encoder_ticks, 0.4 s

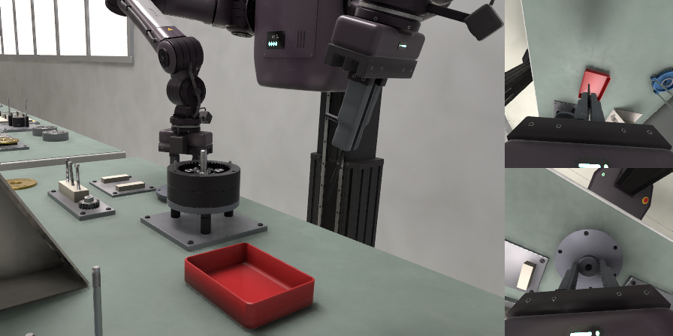R joints 99 29 -125 123 -60 -10 -31, 328 -106 30, 0 0 -100, -51 86 0, 38. L joints 142 70 -143 90 -81 29 24, 460 428 222, 4 -26 -97, 99 14 0, 5. Torso joints 778. Base. Camera 855 725 293, -64 -74 -22, -76 65 4
3171,2374,626,3453,1370,1933,1695,38,3661,2848,422,3077,1129,2380,2317,5,778,0,0,2048

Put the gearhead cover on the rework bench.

3166,2373,623,3448,1374,1929,1691,28,3661,2848,422,3077,1129,2380,2317,0,778,0,0,2048
